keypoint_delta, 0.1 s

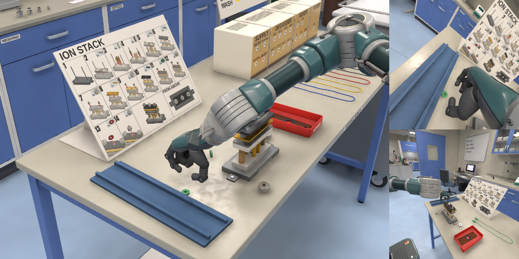R -17 590 808, -1 100 0, -78 -1 62, 17, tips 17 24 107, 17 69 107, 6 43 74, -10 40 66, -22 39 60. Base. Camera 636, 0 50 87, 100 0 0

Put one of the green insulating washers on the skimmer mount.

R499512501503501497496501502t501500499i500500500m500500499r500500500l500500500 B500500500
